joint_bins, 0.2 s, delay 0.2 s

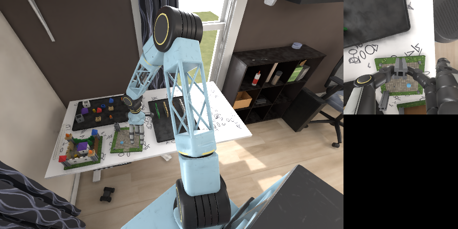R joints 30 41 27 115 -35 32 -117, 641 -79 109, 0 0 -100, -76 65 0, 22, tips 0 -25 175, 30 102 174, 0 21 177, -30 95 176. Torso joints 480. Base. Camera 3 153 923, 55 -43 -72, -62 -79 0

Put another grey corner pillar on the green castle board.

114 130 130 124 127 132 135 13 128 128 128 128 128 128 128 128 128 128 128 128 128 128 128 128
